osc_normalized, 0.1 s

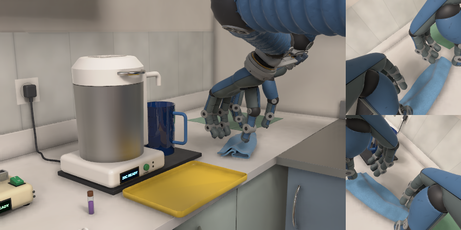R 739 -471 70, 0 0 -100, 90 43 0, 50, tips 26 37 198, 37 113 200, 8 113 200, -22 114 193. L 714 -296 72, 3 -1 -100, -99 12 -3, 51, tips 27 -36 198, 37 -113 199, 7 -113 200, -22 -114 194. Camera 145 712 371, 61 -76 -21, -78 -63 -1

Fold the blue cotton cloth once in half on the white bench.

[0.000, 0.000, 0.000, 0.000, 0.000, 0.000, 0.35, 0.000, 0.000, 0.000, 0.000, 0.000, 0.000, 0.000, 0.000, 0.000, 0.000, 0.000, 0.000, 0.040, 0.011, 0.002, -0.004, -0.020, -0.072, 0.34, 0.000, 0.000, 0.000, 0.000, 0.000, 0.000, 0.000, 0.000, 0.000, 0.000, 0.000, 0.000]
